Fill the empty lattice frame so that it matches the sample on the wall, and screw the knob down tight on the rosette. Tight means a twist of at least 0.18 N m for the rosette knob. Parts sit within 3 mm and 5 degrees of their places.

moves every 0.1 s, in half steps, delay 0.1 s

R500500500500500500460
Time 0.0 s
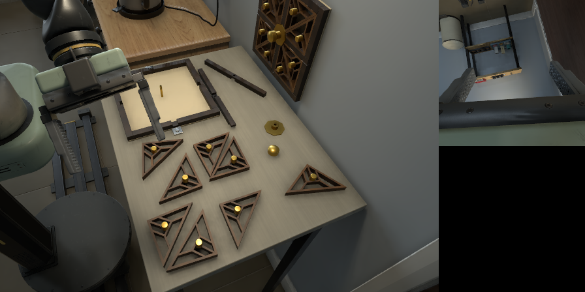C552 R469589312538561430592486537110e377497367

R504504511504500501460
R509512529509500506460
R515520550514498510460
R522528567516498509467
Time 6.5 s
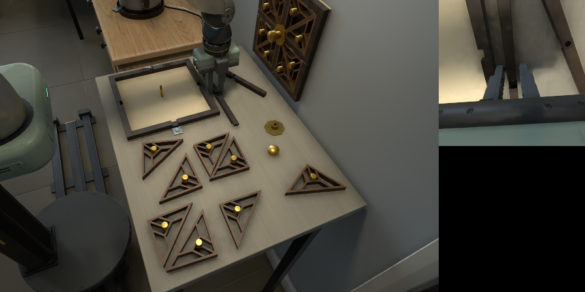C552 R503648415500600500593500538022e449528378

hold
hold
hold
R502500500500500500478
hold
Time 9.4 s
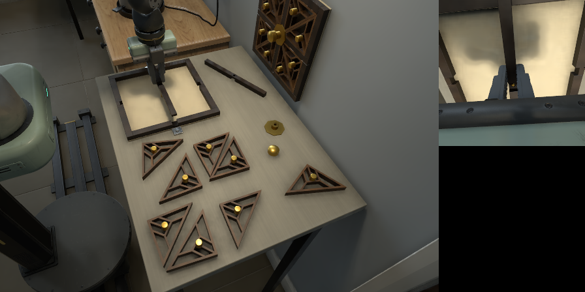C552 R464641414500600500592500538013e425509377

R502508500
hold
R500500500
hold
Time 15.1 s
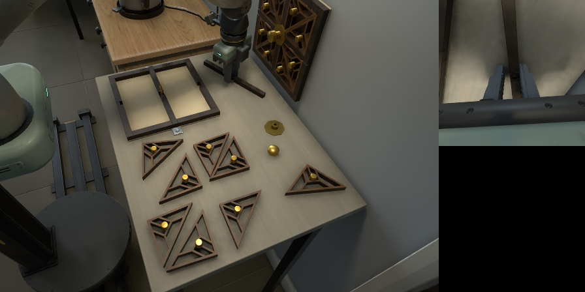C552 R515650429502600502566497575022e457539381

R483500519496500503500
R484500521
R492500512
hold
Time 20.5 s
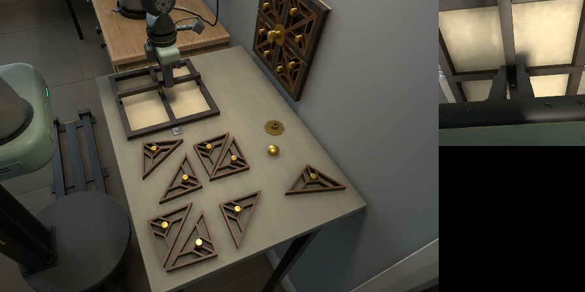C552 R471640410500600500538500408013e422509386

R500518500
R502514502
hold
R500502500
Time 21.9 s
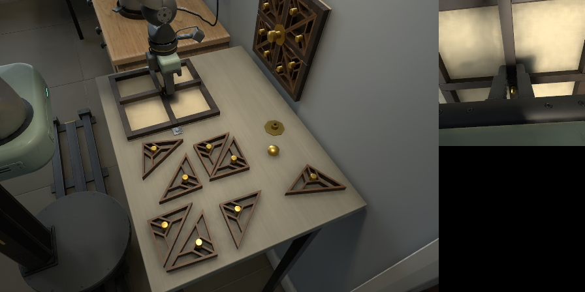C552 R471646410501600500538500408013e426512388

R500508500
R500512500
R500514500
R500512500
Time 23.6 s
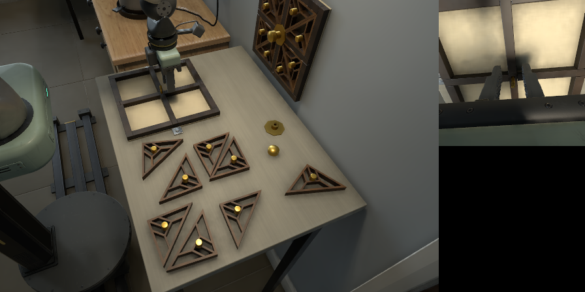C552 R471641410500600500538500408030e423510387

R516474422500512500500
R521482405500512502500
R524490396500514502500
R523494394500516500500
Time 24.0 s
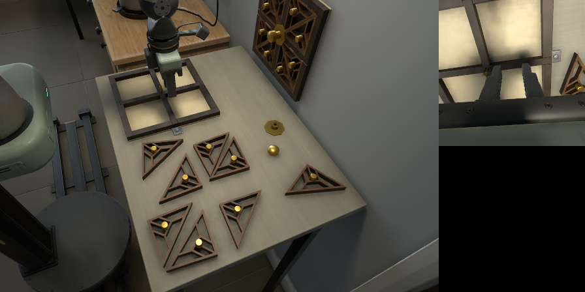C552 R475635395500600500531500405030e419506379

R523496394500514500500
R523498394498514500500
R524500396498514500500
R523500394500514500500
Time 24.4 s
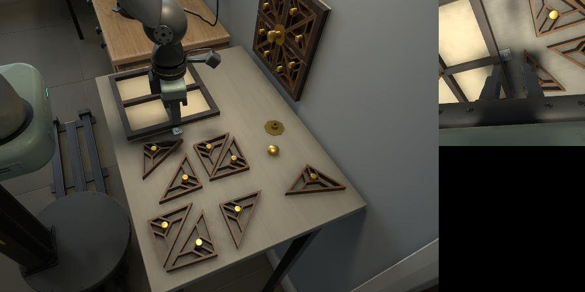C552 R480634371500600500520500402030e421506371

R523502394500514500500
R523504394500514498500
R523504394498514498500
R523504394498516500500
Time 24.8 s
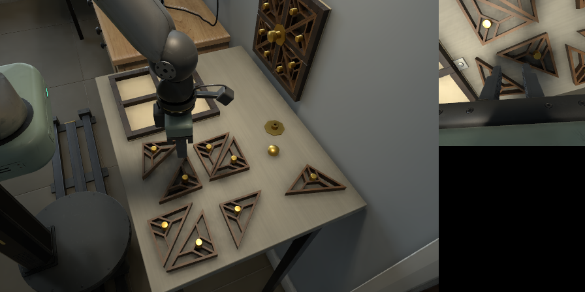C552 R485634351500600500511500401030e426509362

R524508396500516500500
R524510396500514500500
R522512396500514500500
R522516398500514498500
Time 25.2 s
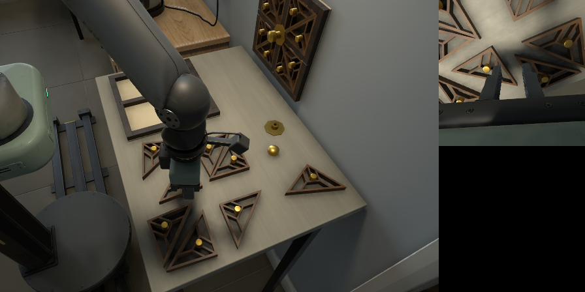C552 R490636324500600500498500400030e432514352

R518520411500512498500
R514524434498510500500
R511526461498508500500
R505526485
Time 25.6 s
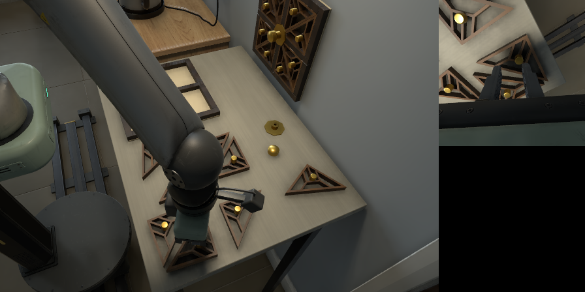C552 R494640305500600500489500401030e439521343

R500524498
R500524502
R500518500
R500508500
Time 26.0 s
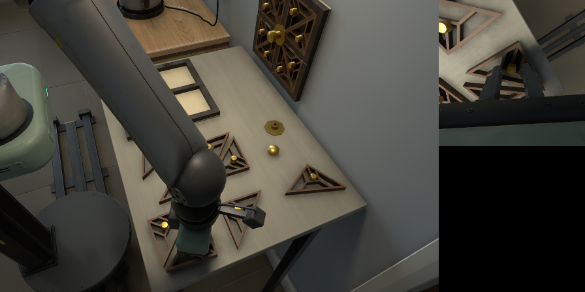C552 R495646303500600500487500401030e442525341

hold
hold
hold
R500500500500500500470
hold
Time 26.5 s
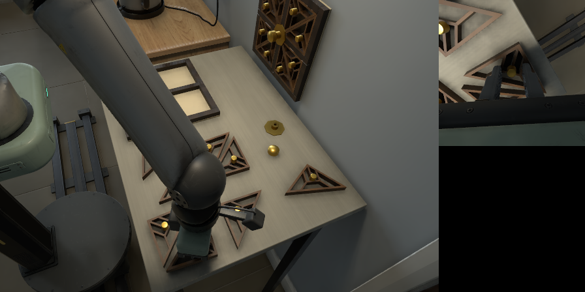C552 R495647303500600500487500401030e442525341

hold
hold
R500488500
R500470500
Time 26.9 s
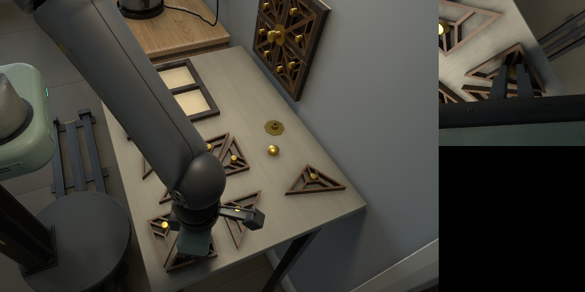C552 R495647303500600500487500401012e442525341

R498460513500506500500
R494464536502518500500
R492472558502528500500
R489480573502534500500
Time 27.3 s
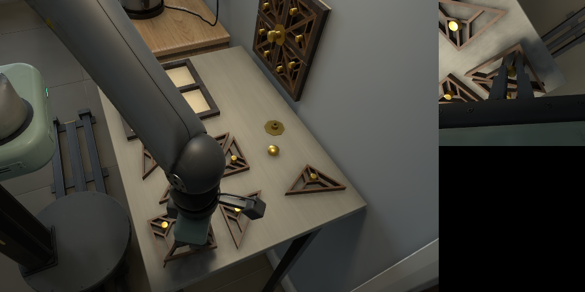C552 R495640307500600500481500402012e438521344

R488486581502536500500
R488488581502536500500
R488490581502538502500
R488492581502538502500
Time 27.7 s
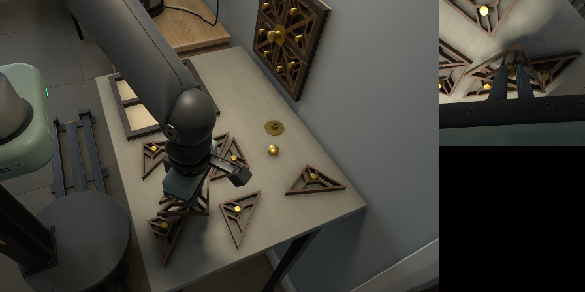C552 R492636324501600501455502411012e434515355

R488492581502536500500
R488494581502536500500
R488494581502536502500
R488494581502538502500
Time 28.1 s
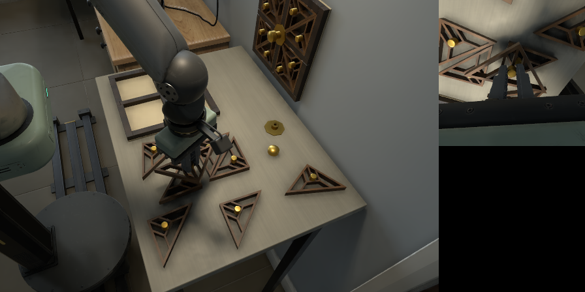C552 R489634342501600502431503427012e430511365

R487496584504538501500
R489498583504536501500
R488498581502536502500
R488498581502536502500
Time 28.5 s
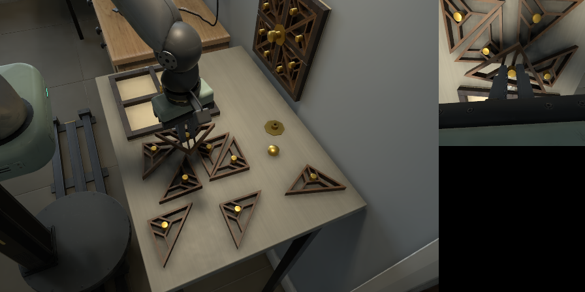C552 R487633360501600504414503450012e426509374

R488498581502536502500
R489500583502538502500
R488502579502538500500
R489502571502536500500
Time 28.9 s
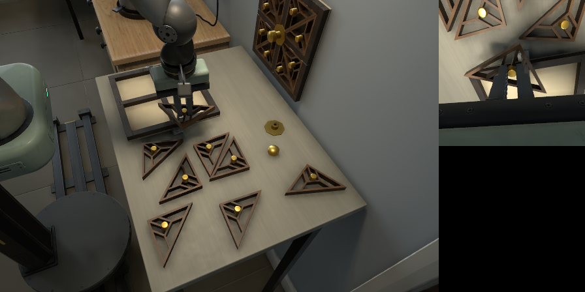C552 R484633379502600505403503477012e422508383

R493504560504532501500
R494506544502528502500
R496506525502518502500
R498504511502508500500
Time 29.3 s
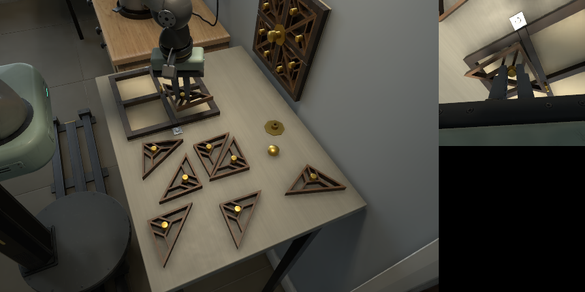C552 R482634392503600506400502502012e420509390

R500502502500502500500
hold
hold
R500514500
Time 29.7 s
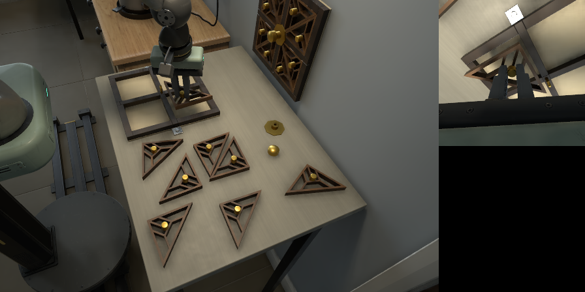C552 R482635394503600507400502505012e420509390

R500530500
R500532500
R500526498
R500518498
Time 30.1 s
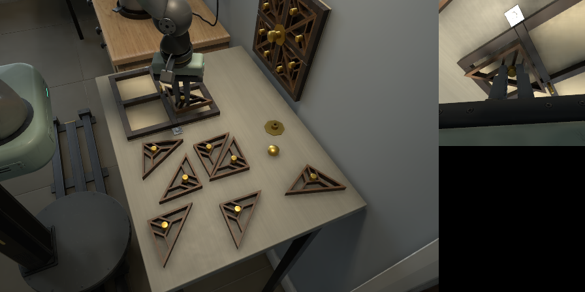C552 R482640394502600507400502505012e423511391

R500510500
R498502498500498500500
R499502494
R499504496496500501500
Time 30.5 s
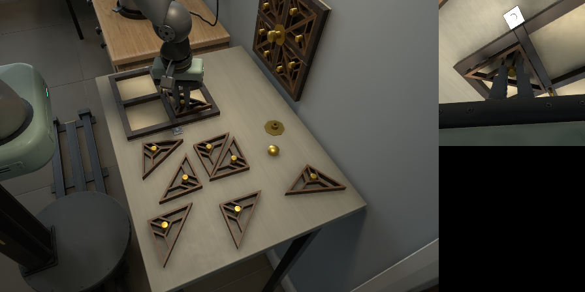C552 R482642393502600507400502505012e425512392

R500508500491500504500
R500512500491500504500
R500514500492500503500
R500512500
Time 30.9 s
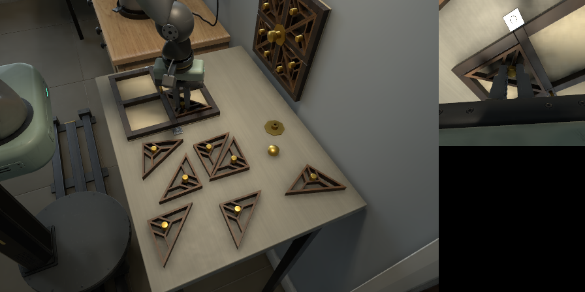C552 R482644393500600502400500505012e426514395

R500510500
hold
hold
R500502500500500500518
